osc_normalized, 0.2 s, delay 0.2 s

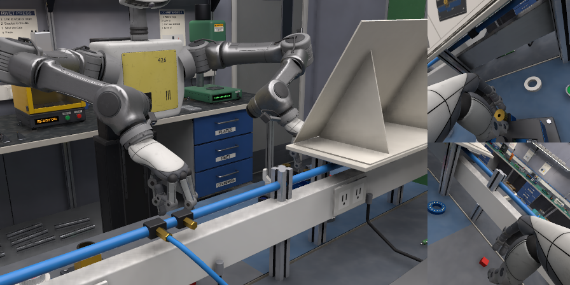R 793 -354 143, 0 0 -100, 95 32 0, 32, tips 15 26 134, 26 75 136, 7 75 136, -11 43 71. L 713 145 87, -1 1 -100, -89 -45 0, 17, tips 16 -34 134, 25 -68 135, 7 -67 135, -11 -44 66. Camera 1452 -762 501, -76 59 -27, 62 79 -2

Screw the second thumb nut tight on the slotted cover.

[0.001, 0.002, 0.000, 0.000, 0.000, 0.001, 0.37, 0.000, 0.000, 0.000, 0.000, 0.000, 0.000, 0.000, 0.000, 0.000, 0.000, 0.000, 0.000, -0.001, 0.004, -0.003, -0.006, -0.002, -0.650, 0.96, 0.000, 0.000, 0.000, 0.000, 0.000, 0.000, 0.000, 0.000, 0.000, 0.000, -0.001, -0.011]
